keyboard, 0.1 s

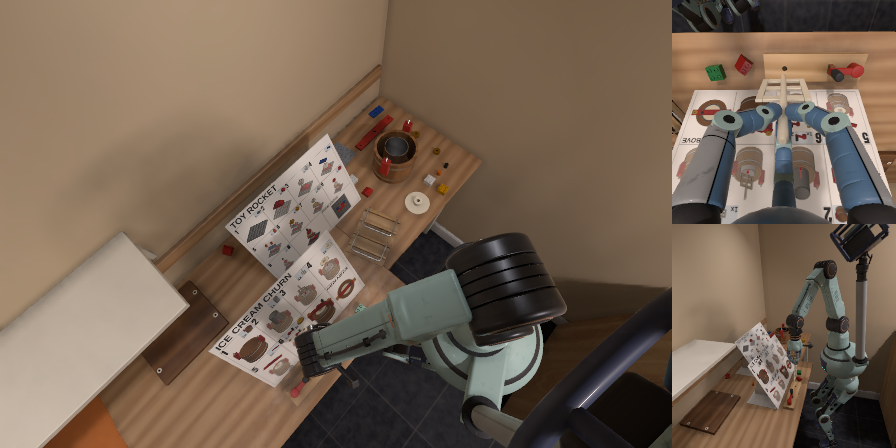R -61 878 2, -1 100 0, -96 0 -30, 5, tips 0 -11 146, 8 5 146, -9 5 146. Base. Camera 1861, -4 93 37, 100 4 0

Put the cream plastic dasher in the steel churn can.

> d5 r2 w11 x5
